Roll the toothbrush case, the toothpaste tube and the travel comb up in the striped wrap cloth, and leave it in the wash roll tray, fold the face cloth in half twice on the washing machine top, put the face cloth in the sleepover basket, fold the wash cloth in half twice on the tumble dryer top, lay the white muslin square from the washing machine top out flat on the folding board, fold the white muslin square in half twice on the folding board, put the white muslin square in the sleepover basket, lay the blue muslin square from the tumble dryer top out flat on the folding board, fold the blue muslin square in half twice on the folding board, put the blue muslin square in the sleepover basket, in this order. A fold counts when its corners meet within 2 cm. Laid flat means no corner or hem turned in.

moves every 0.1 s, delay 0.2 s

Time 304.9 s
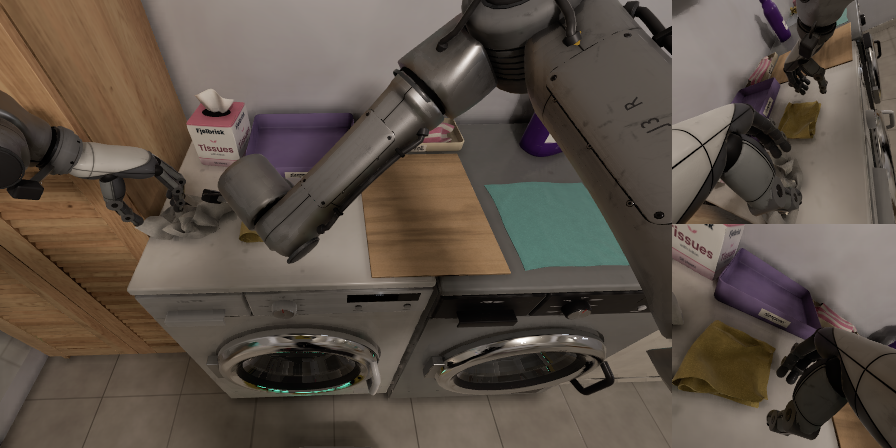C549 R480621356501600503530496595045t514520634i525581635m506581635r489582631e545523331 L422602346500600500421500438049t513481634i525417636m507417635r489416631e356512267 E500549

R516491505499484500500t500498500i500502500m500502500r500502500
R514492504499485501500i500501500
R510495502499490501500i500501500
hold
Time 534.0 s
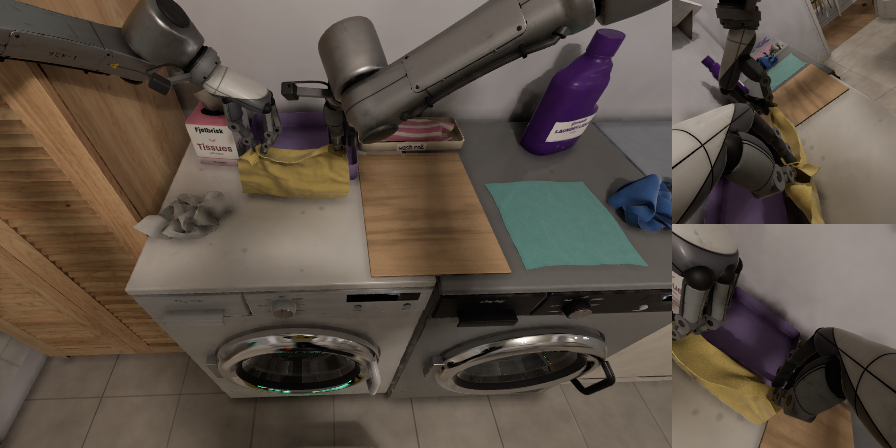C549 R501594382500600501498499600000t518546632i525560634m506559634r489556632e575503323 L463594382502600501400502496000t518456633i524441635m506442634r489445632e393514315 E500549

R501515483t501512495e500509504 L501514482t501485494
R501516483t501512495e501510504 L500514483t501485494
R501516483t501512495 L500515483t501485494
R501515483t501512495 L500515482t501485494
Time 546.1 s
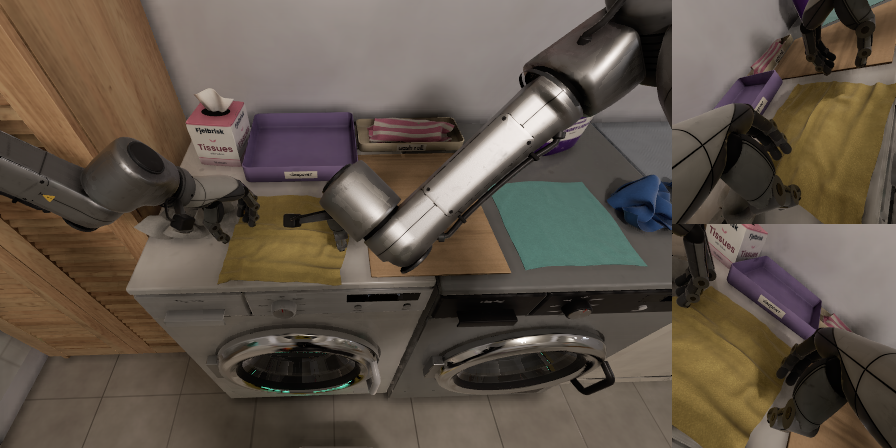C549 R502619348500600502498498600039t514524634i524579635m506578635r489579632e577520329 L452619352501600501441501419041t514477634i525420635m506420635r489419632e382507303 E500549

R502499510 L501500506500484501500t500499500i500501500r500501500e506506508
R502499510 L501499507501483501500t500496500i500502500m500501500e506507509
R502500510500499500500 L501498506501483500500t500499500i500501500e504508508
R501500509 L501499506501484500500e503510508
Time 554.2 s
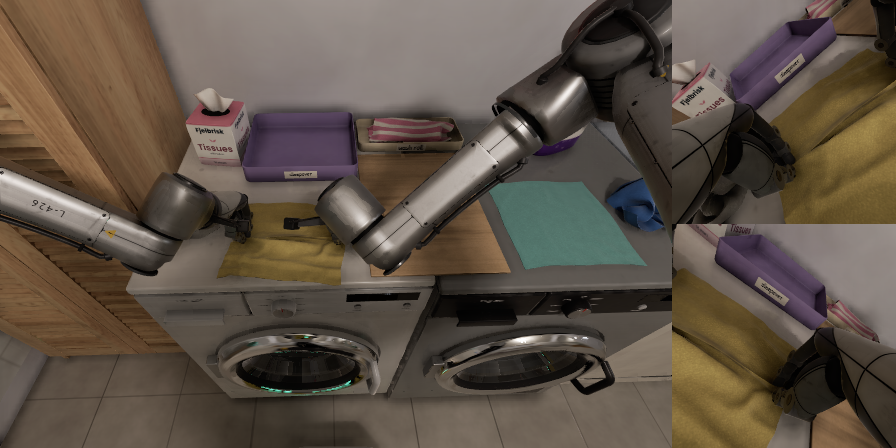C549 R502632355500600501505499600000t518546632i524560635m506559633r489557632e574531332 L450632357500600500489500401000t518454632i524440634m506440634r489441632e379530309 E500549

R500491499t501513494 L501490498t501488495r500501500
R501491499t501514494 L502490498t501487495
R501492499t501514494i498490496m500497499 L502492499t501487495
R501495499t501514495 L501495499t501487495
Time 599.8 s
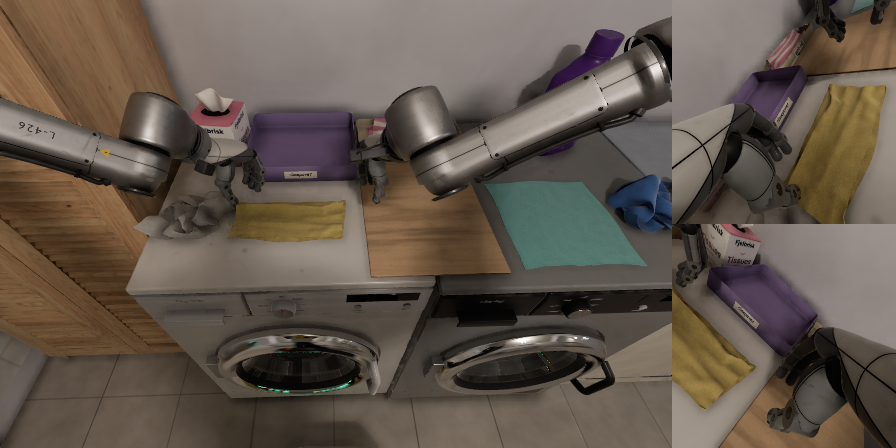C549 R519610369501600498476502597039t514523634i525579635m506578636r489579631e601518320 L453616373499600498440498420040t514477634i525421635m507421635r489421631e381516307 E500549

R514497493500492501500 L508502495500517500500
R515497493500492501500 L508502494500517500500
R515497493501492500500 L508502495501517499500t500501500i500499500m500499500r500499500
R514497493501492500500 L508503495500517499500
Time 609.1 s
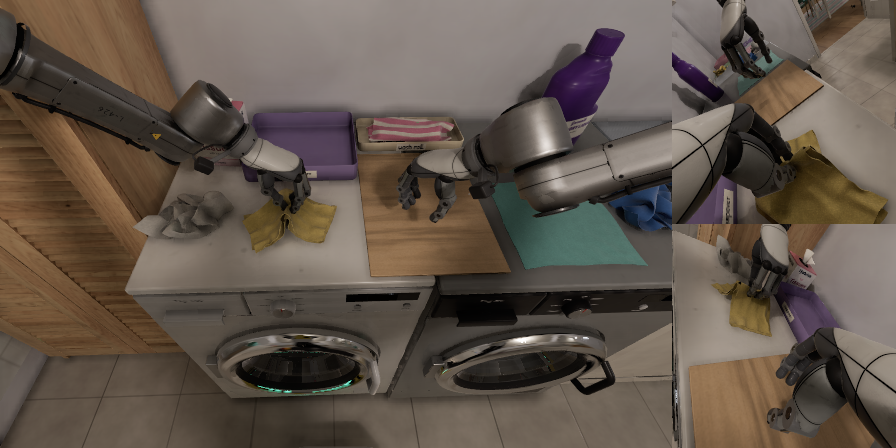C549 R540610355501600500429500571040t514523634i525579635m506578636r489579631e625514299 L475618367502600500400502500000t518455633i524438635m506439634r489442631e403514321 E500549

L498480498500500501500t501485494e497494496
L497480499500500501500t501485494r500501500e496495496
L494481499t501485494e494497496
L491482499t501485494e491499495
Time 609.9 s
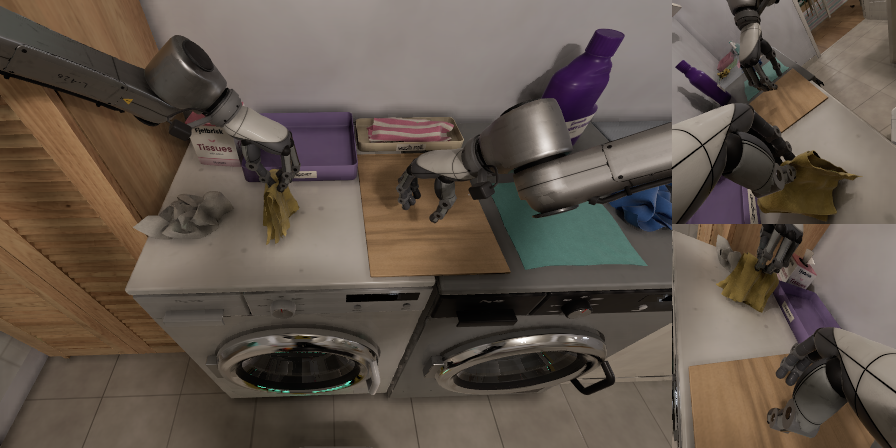C549 R540610355501600501429500571040t514523634i525579635m506578636r489579631e625514299 L470603367500600500400500500000t518455633i525439635m506439634r489443631e396508315 E500549

Lt501485494e501503502
Lt501485494
Lt501485494
Lt501485494
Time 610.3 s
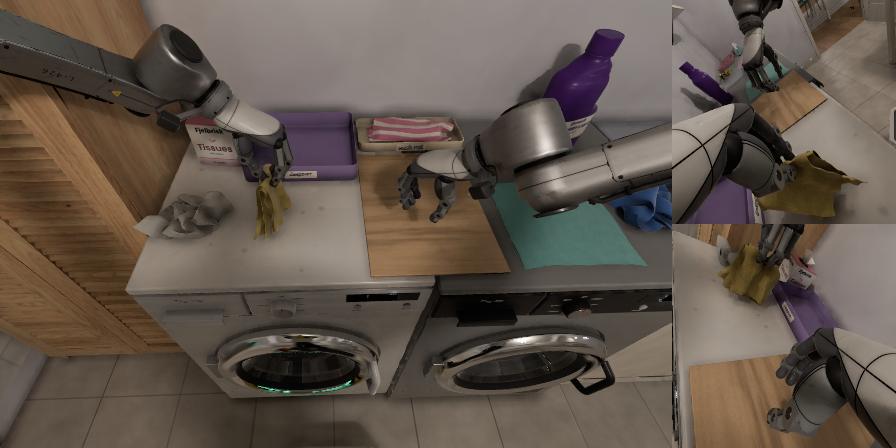C549 R540610355501600501429500571040t514523634i525579635m506578636r489579631e625514299 L468600367500600500400500500000t518455633i525439635m506439634r489443631e393508313 E500549

Lt501485494
Lt501485494
Lt501485494
Lt501485494
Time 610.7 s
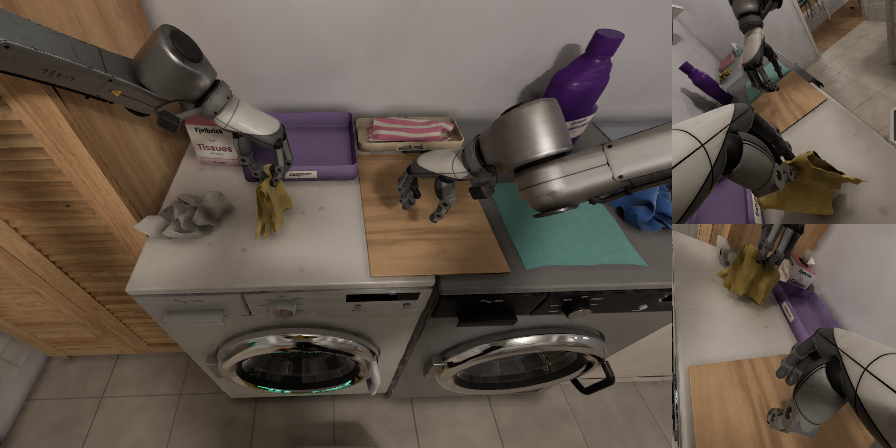C549 R540610355501600501429500571040t514523634i525579635m506578636r489579631e625514299 L468600367500600500400500500000t518455633i525439635m506439634r489443631e393508313 E500549

Lt501485494
Lt501485494
Lt501485494
Lt501485494
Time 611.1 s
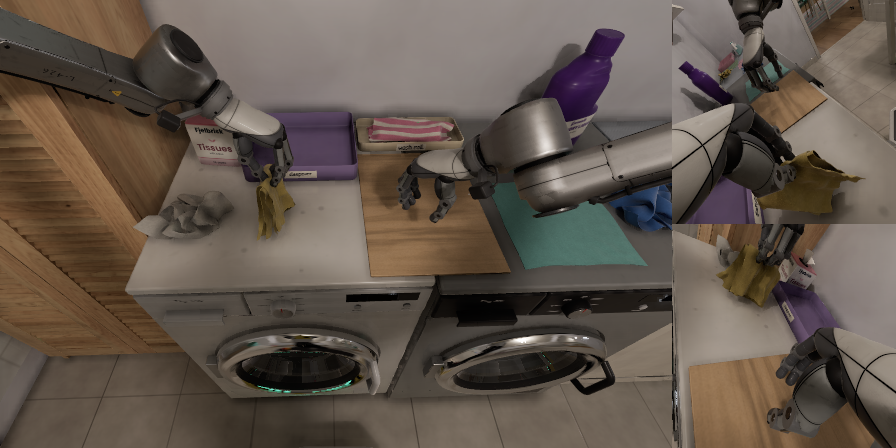C549 R540610355501600501429500571040t514523634i525579635m506578636r489579631e625514299 L468600367500600500400500500000t518455633i525439635m506439634r489443631e393508313 E500549

Lt501485494
Lt501485494
Lt501485494
Lt501485494
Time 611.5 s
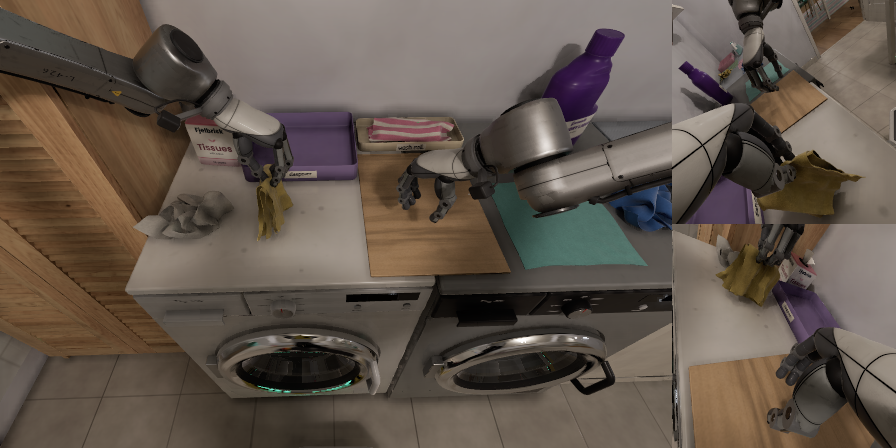C549 R540610355501600501429500571040t514523634i525579635m506578636r489579631e625514299 L468600367500600500400500500000t518455633i525439635m506439634r489443631e393508313 E500549

Lt501485494
Lt501485494
Lt501485494
Lt501485494
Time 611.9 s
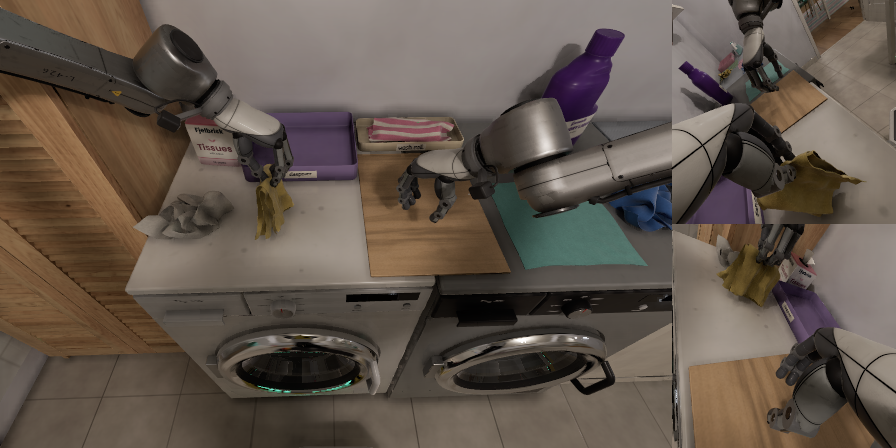C549 R540610355501600501429500571040t514523634i525579635m506578636r489579631e625514299 L468600367500600500400500500000t518455633i525439635m506439634r489443631e393508313 E500549

Lt501485494
Lt501485494
Lt501485494
Lt501485494
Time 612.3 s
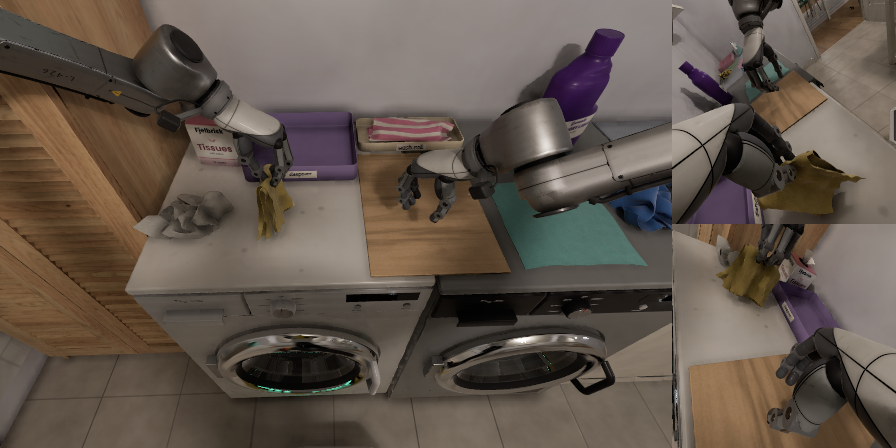C549 R540610355501600501429500571040t514523634i525579635m506578636r489579631e625514299 L468600367500600500400500500000t518455633i525439635m506439634r489443631e393508313 E500549

L498499499500500501500t501485494
R501500498 L492499499500500503500t501485494e499503501
L486498499500501504500t501485494e496504499
R501500498 L483498499499501505500t501485494e495505499
R501500497 L483498500499500505500t501485494e496503499
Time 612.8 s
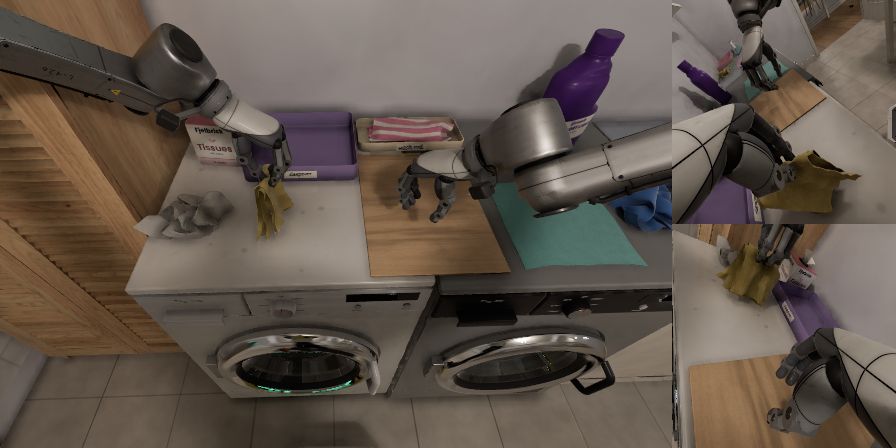C549 R540610355501600501429500571040t514523634i525579635m506578636r489579631e625514299 L467600367498600500400498500000t518455633i525439635m506439634r489443631e392508312 E500549

R502500497 L482498500500500505500t501485494e498501499
R502501497500499501500 L484499499500500506500t501485494e499501500
R502500497 L490501500500500508500t501485494e505500503
R502500498500500500500 L495505500500500509500t501485494e511499507
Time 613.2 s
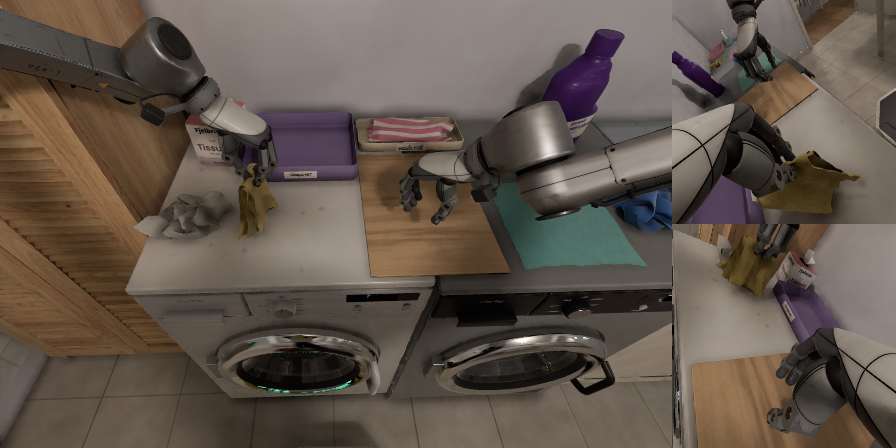C549 R541610354501600501429500571040t514523634i525579635m506578636r489579631e626515299 L459600367491600499400491501000t518455633i525439635m506440634r489443631e390509311 E500549

R502501498 L499507499500500510500t501485494e514499509
R501501497 L502507499500500510500t501485494e516500511
R501500497 L507509498500500510500t501485494e518503513
R501500497 L512510498500500509500t501485494e521504514
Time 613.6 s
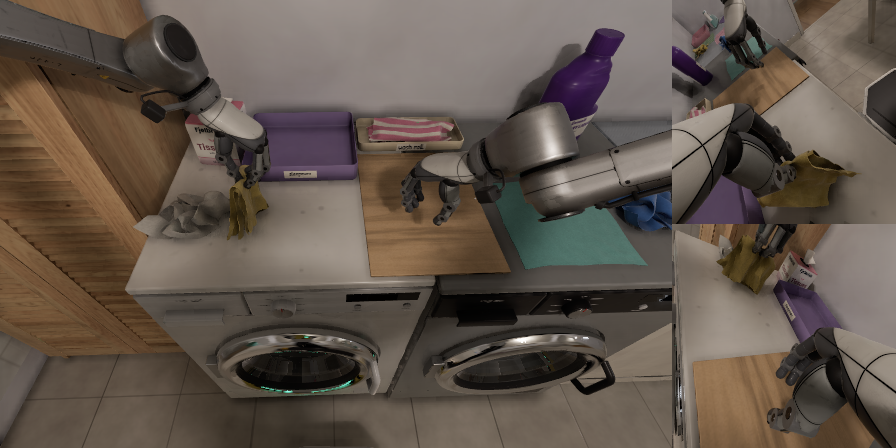C549 R542611354500600501429500570040t514523634i525579635m506578636r489579631e626515298 L456602367479598499402479501000t518455633i525439635m506440634r489443631e392508312 E500549

R501500498 L515511499500500509500t501485494e526502515
R501501498 L516511499500500509500t501485494e528501515
R502501498 L516511499500500508500t501485494e525504514
R502500497 L515510499501500507500t501485494e523507513
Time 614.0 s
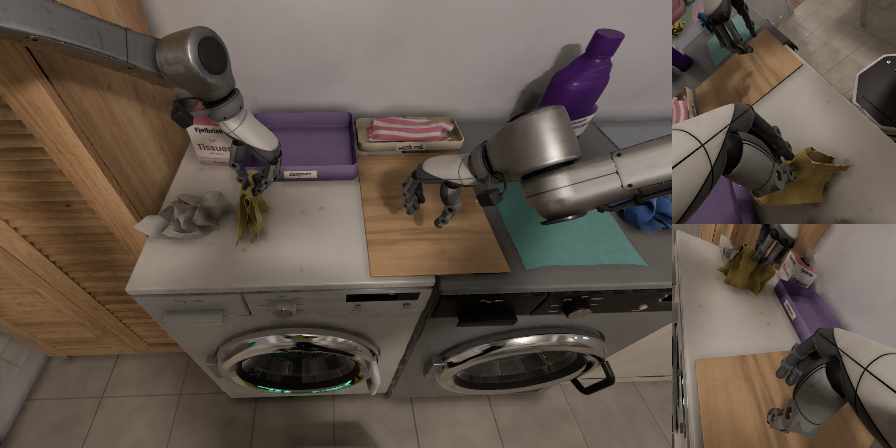C549 R542611353500600500429500570040t514523634i525579635m506578636r489579631e627516298 L459606367466594499406466501000t518455633i525439635m506440634r489443631e401508317 E500549

R501500497 L514510498501501506500t501485494
R501500497 L514510498500500506500t501485494
R501500497500499500500 L514511499500500506500t501485494
R501500498 L515511499500500505500t501485494
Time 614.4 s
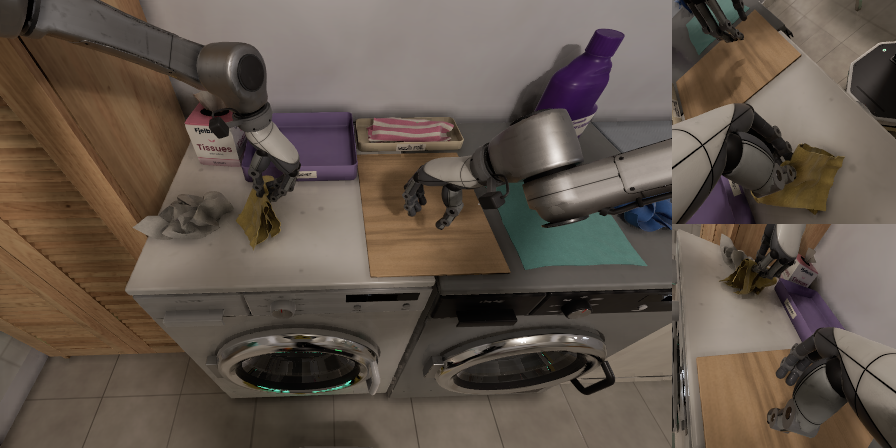C549 R543612352500600501429500570040t514523634i525579635m506578636r489579631e628516297 L465611367456590499410456501000t518455633i525439635m506440634r489443631e411509322 E500549

R501500498 L514511499501500504500t501485494e520511509
R501500497 L514511498501500504500t501485494e516515509
R500500497 L513511498500500504500t501484494
R500500497 L512509499500500503500t501484494
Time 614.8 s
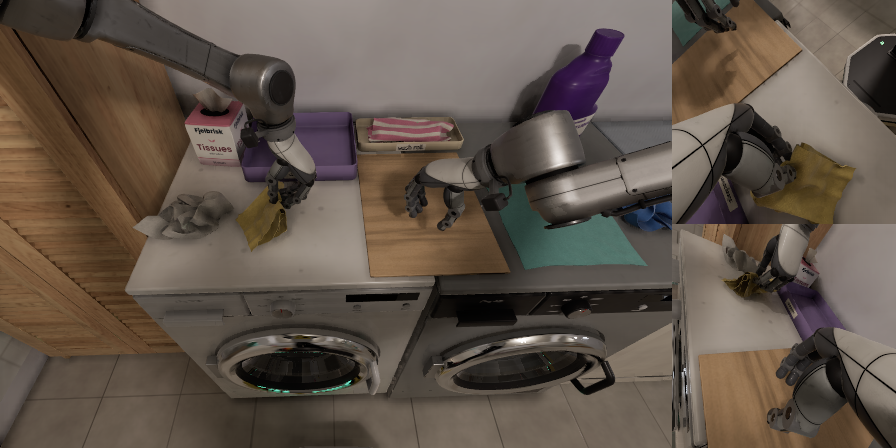C549 R544612352500600501428500570040t514523634i525579635m506578636r489579631e628516296 L471616367449586499414449501000t518455633i525439635m506440634r489443631e420511326 E500549

R500500498 L507505499500501502500t501484494
Lt501484493
L499499499501500500500t501484493
Lt501484493
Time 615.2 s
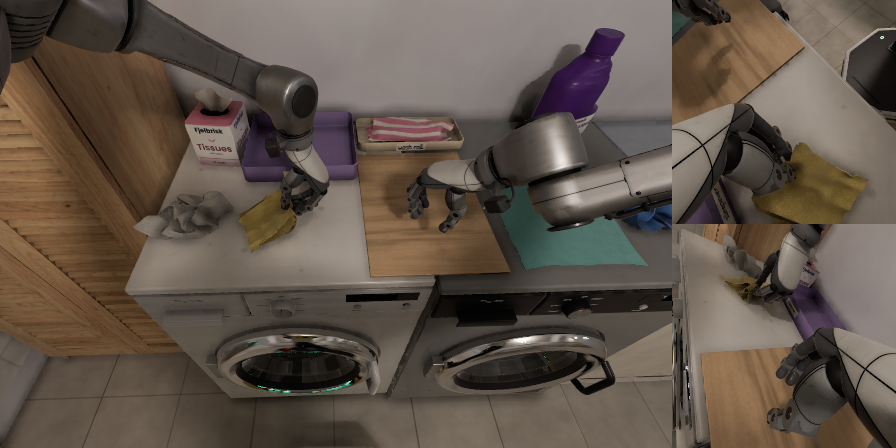C549 R544612351500600500428500570040t514523634i525579635m506578636r489579631e629517296 L476620367445583499417445501000t518455633i525439635m506440634r489443631e427515328 E500549

Lt501484493
Lt501484493
Lt501484493
L503501499t501484493
L509504499500500501500t501484494
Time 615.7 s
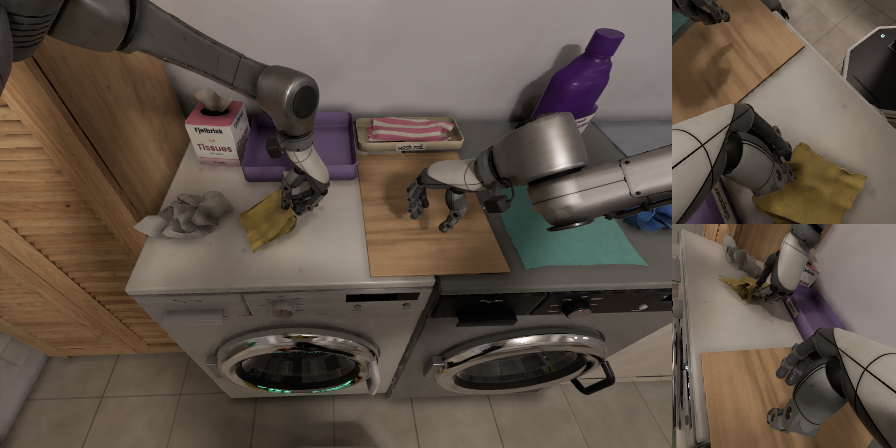C549 R544612351500600500428500570040t514523634i525579635m506578636r489579631e629517296 L476620367444583500417444501000t518455633i525439635m506440634r489443631e427514328 E500549

L513506499500500502500t501484494
L514507499500500502500t501484494
L514507499t501484493
L513506499501500501500t501484493
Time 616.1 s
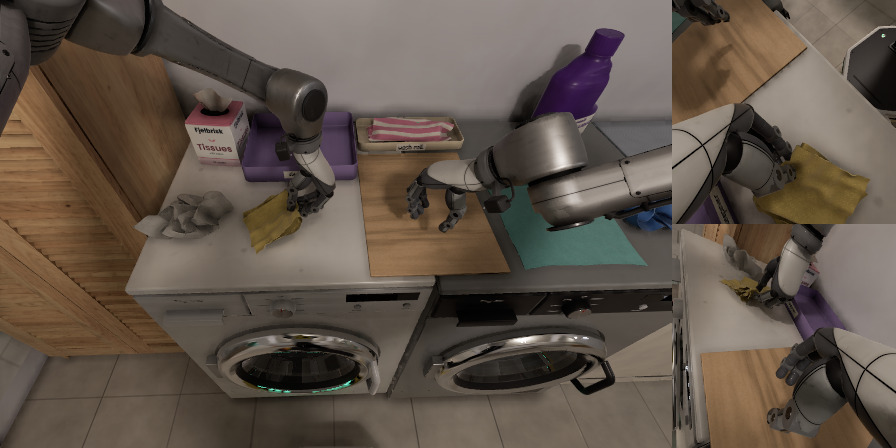C549 R544612351500600500428500570040t514523634i525579635m506578636r489579631e629517296 L479622367443582499418443501000t518455633i525439635m506440634r489443631e431516329 E500549

L513506499501500501500t501484493
L515506499500500501500t501484493
L515505500500500501500t501484493
L514504500t501484493
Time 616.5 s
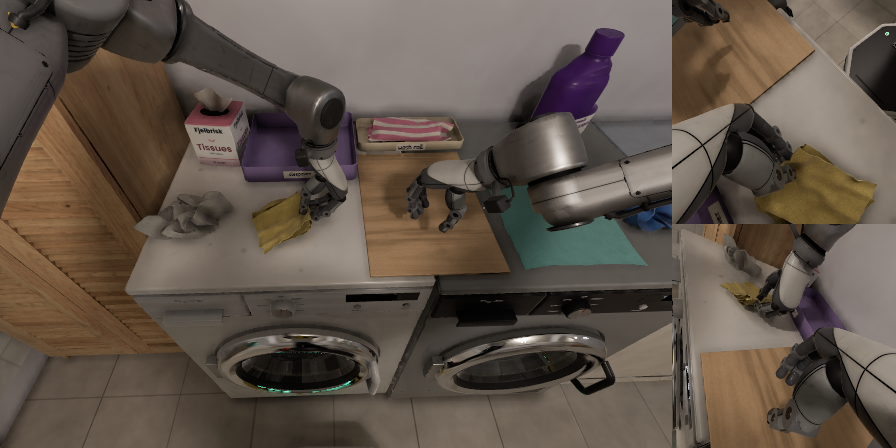C549 R544612351500600500428500570040t514523634i525579635m506578636r489579631e629517296 L486625367441581500419441501000t518455633i525439635m506440634r489443631e438518331 E500549

L514504500501500501500t501484493
L514504499t501484493
L510503499t501484493
Lt501484494
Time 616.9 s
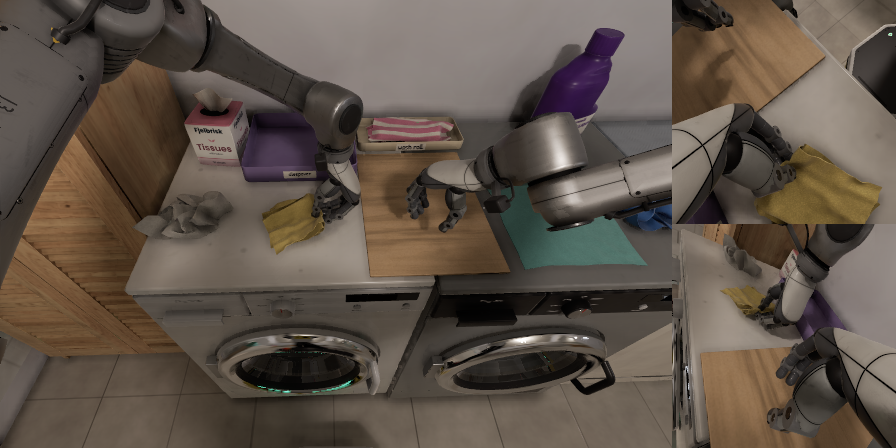C549 R544612351500600500428500570040t514523634i525579635m506578636r489579631e628517296 L492627368440580499420440500000t518455633i525439635m506440634r489443631e444521331 E500549

Lt501484494
Lt501484493
Lt501484493
L500499499t501484493
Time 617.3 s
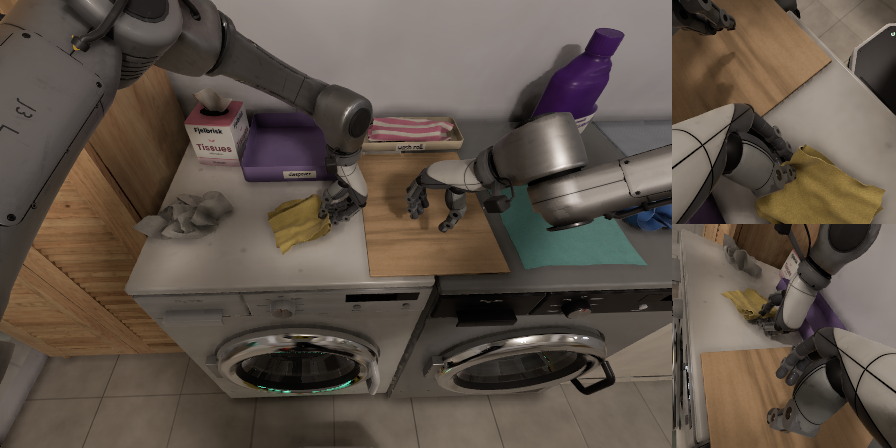C549 R544612351500600500428500570040t514523634i525579635m506578636r489579631e628517296 L495628368440580500420440500000t518455633i525439635m506440634r489443631e447523331 E500549

L500500500500500499500t501487495i498509497m500504499
L500501500500501498500t500494498i499505499m500502500r500498500
L500500500500501496500t499506501i499498500m500496501r500492500
L500498499500500493500t498509501i500495500m500494500r500492500
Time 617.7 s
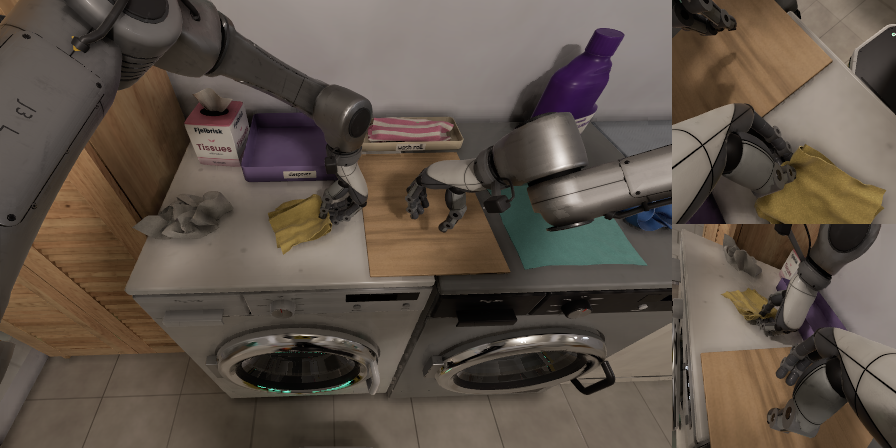C549 R544612351500600500428500570040t514523634i525579635m506578636r489579631e628517296 L495629368441580500420441500000t518455633i525439635m506440635r489443631e447523332 E500549

L502497499500500491500i500496500m500496500
L504497499500500490500i500497500
L504493499500500489500t500503500i500497500m500498500r500497500
L504488498500500487500
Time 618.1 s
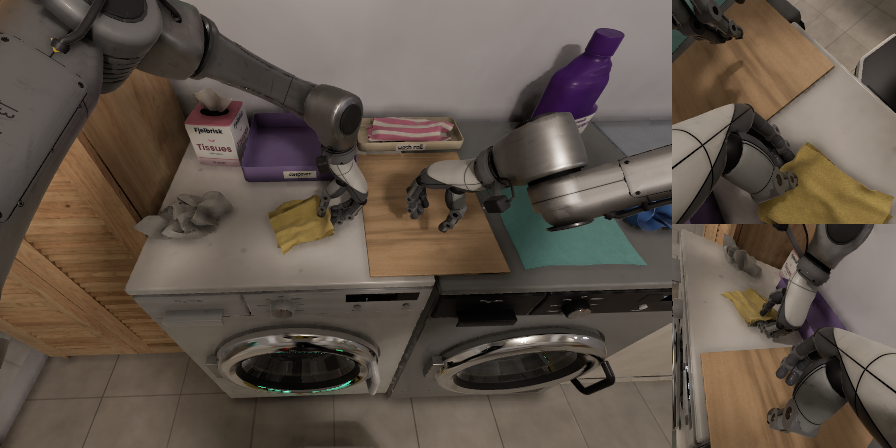C549 R544612351500600500428500570040t514523634i525579635m506578636r489579631e628517296 L497628368449586500414449501012t516464634i525435635m506435635r489435631e442524332 E500549

L502483499500500486500t499503500i500497500m500496500r500496500
L499480499500500485500t499506500i500494500m500494500r500494500
L498484499500500489500t499508500i500492500m500491500r500491500
L498492499
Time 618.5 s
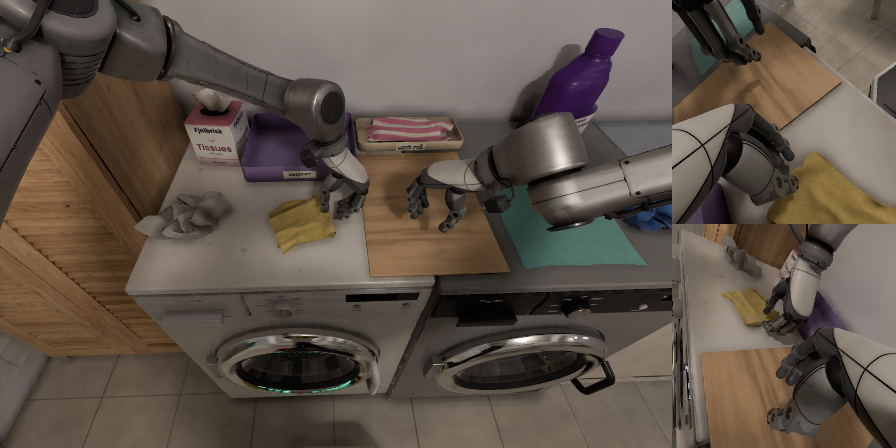C549 R544612351500600500428500570040t514523634i525579635m506578636r489579631e628517296 L499623368466594500406466501019t516467634i525432635m506432635r489432631e431525332 E500549

hold
L500499499500499499500
hold
L498499499500500500500
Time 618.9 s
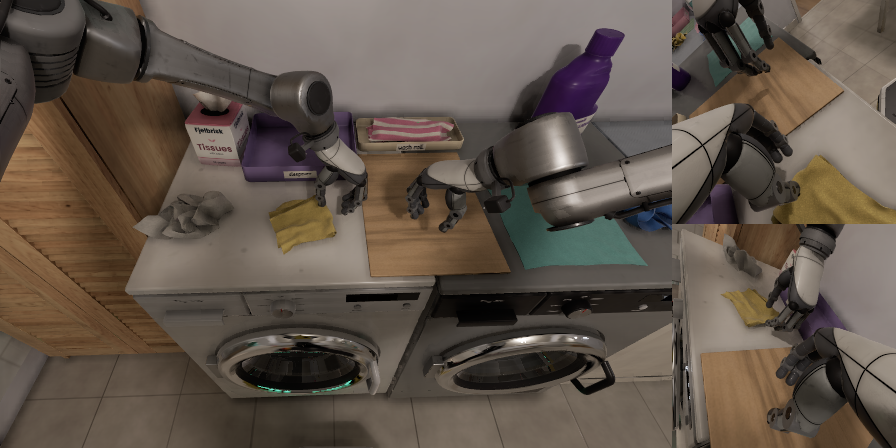C549 R544612351500600500428500570040t514523634i525579635m506578636r489579631e629517296 L499620368473596500404473501033t515474634i525425635m506424635r489424631e424525331 E500549

hold
Lt500501500
L488495495500500496500i500499500
L471487490500500489500
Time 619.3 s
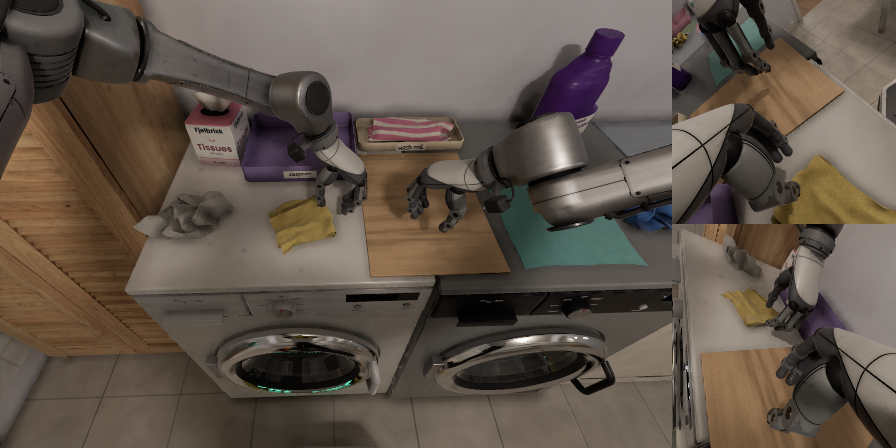C549 R544612351500600500428500570040t514523634i525579635m506578636r489579631e629517296 L499620368473596500404473501034t515474634i525425635m506424635r489423631e424525331 E500549

R498499499500500500500 L457485487500501485500t500501500m500499500r500499500
L452488487499503485500
L452493489498505486500
L453498491498507487500
